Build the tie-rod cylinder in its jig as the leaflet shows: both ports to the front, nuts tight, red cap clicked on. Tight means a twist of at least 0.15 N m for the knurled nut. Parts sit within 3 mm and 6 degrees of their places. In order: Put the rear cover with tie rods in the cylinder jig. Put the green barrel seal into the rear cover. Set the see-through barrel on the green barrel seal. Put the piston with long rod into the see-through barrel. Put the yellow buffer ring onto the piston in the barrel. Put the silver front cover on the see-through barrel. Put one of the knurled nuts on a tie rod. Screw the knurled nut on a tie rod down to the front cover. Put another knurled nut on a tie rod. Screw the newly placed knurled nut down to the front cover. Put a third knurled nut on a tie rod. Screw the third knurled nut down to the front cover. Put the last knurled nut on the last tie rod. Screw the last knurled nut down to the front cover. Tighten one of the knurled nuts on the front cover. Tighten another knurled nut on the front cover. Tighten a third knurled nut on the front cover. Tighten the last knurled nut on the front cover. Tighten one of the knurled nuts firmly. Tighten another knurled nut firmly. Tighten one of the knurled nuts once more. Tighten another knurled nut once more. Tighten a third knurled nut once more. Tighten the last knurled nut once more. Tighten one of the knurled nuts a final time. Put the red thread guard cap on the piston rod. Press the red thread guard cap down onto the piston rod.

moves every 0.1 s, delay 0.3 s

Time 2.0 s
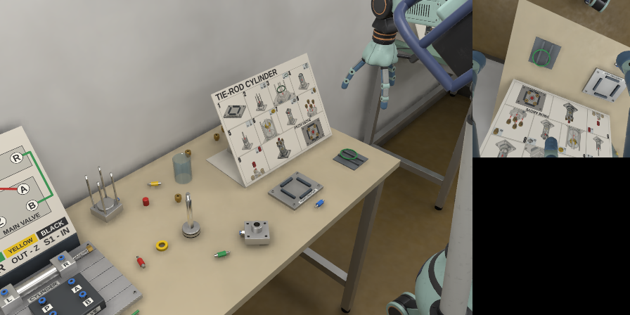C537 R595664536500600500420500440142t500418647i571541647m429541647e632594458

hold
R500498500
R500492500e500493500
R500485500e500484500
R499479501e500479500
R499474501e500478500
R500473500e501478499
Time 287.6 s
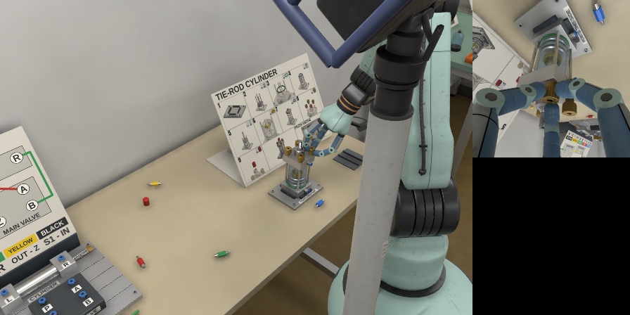C537 R551693505452588501465481408016t500484645i514506646m485510646e578571449

R500500500526453500500t500499500
R500500500526451500500
R500500500526451500500t500499501i502502500
R500500500527451500500i502503501m500499500
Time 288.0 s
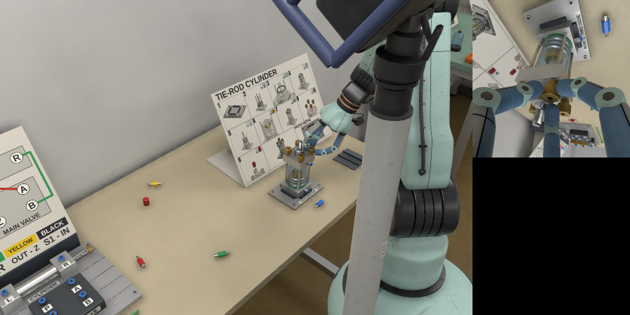C537 R551692505452588501518511402022t500481645i516506646m482511646e578571449

R500500499526453500500t500498501i502504501
R500500500526452499500
R500501500526452500500
R500500500526452500500
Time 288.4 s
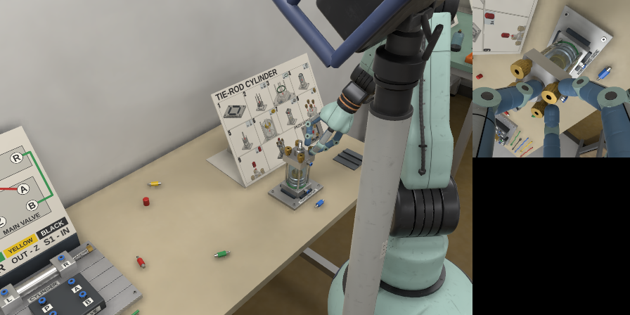C537 R551692505452588500571539442025t500480646i518509646m482511646e578571449

R500500500527451500500
R500500500527451500500
R500500500526452500500
R500500500526452500500
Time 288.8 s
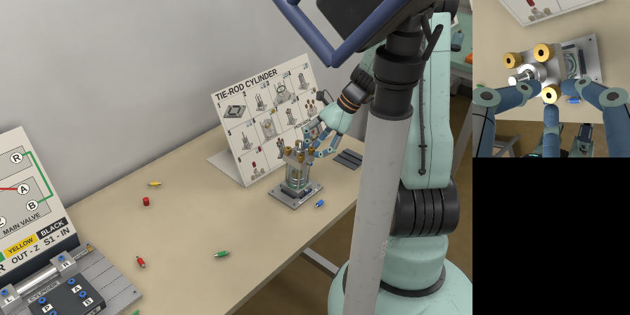C537 R551692505452588501586547520026t500479646i518510646m482511646e578571449

R500500500526452500500
R500500500526452499500
R500500500527451499500
R500500500526452500500
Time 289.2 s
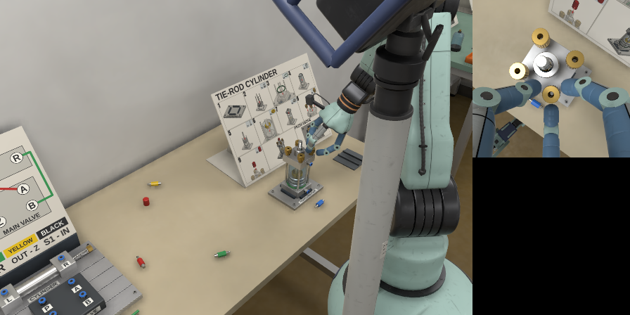C537 R551692505452588501546525585026t500479646i518510646m482511646e578571449

R500500500526451500500
R500500500526452500500
R500500500526452500500
R500500500526451499500
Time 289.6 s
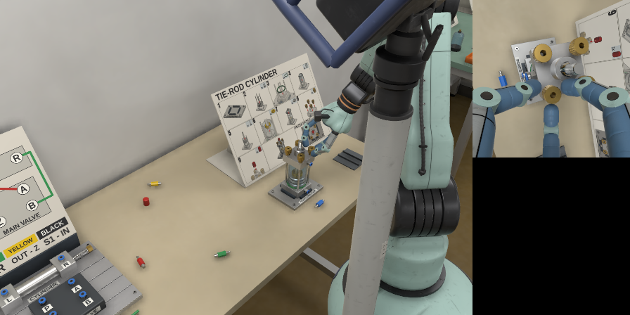C537 R551692505452588501475486596026t500479646i518510646m482511646e578571449

R500500500526452499500
R500500500526452500500
R500501500527451500500
R500500500527451500500
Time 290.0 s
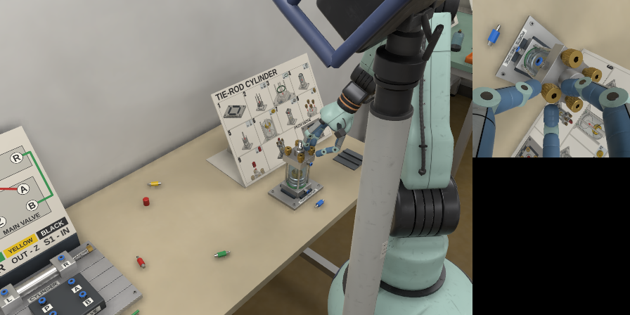C537 R551692505452588500421457545026t500479646i518510646m482511646e578571449

R500500499527451499500
R500500500525455499500t500504500i496498500m504498500
R499502500515472500500
R498503500t500505500i496498500m504498500
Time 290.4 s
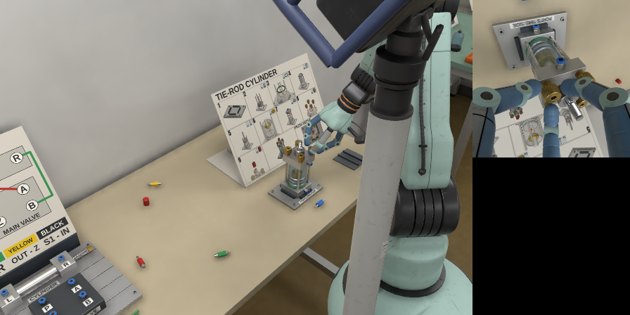C537 R551692505452588501421458455026t500479646i518510646m482510646e578571449

Rt500500499i499500499m501499499
Rt500502499i497498498m504498498
Ri496498498m504497498
R500501500m504498499
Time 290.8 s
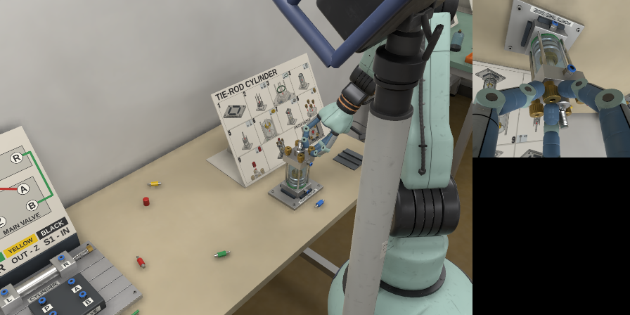C537 R550693505452588500430462439019t500483646i515508646m484509646e578571449

R500501500498503500500i497499499
R500501500489520500500t500503499m505498498
R500501500479538500500i496498499m506497498
R500500500475546500500t500504499i495498498m506495497
R500500500474548500500t500504498i494497497m506493497
